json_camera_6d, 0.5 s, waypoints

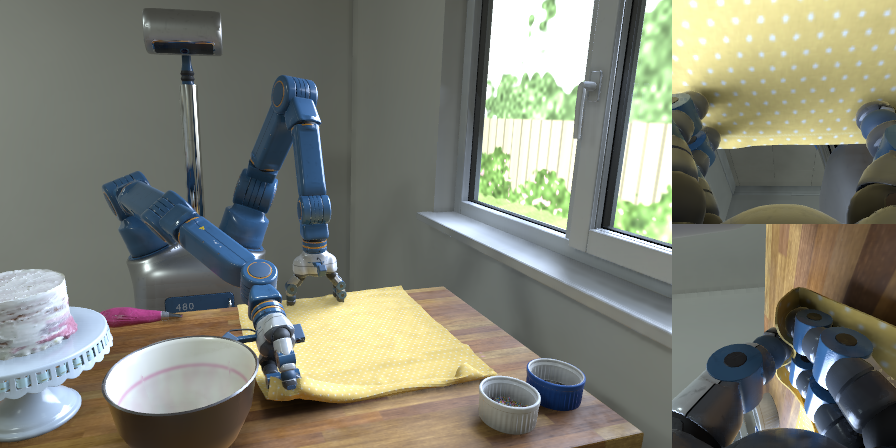R -77 246 755, 33 61 -72, -16 79 59, 0, tips 0 -5 116, 16 10 120, -16 11 121. L -51 177 1187, 1 97 23, -95 8 -30, 100, tips 0 62 116, 15 -61 118, -15 -61 117. Camera 469, 1 -97 -23
{"right": {"position": [-0.077, 0.246, 0.755], "rotation": [-0.932, 0.081, -0.354, -0.157, 0.789, 0.594], "gripper": 0.000, "thumb": [0.000, -0.005, 0.116], "index": [0.016, 0.010, 0.120], "middle": [-0.016, 0.011, 0.121]}, "left": {"position": [-0.051, 0.177, 1.187], "rotation": [0.305, 0.220, -0.927, -0.952, 0.076, -0.296], "gripper": 0.100, "thumb": [0.000, 0.062, 0.116], "index": [0.015, -0.061, 0.118], "middle": [-0.015, -0.061, 0.117]}}

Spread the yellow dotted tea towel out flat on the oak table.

{"right": {"position": [-0.075, 0.244, 0.753], "rotation": [-0.932, 0.087, -0.353, -0.141, 0.808, 0.571], "gripper": 0.022, "thumb": [0.000, -0.023, 0.116], "index": [0.015, 0.022, 0.118], "middle": [-0.015, 0.021, 0.117]}, "left": {"position": [-0.052, 0.179, 1.189], "rotation": [0.303, 0.223, -0.927, -0.953, 0.075, -0.294], "gripper": 0.100, "thumb": [0.000, 0.062, 0.116], "index": [0.015, -0.061, 0.117], "middle": [-0.014, -0.060, 0.117]}}
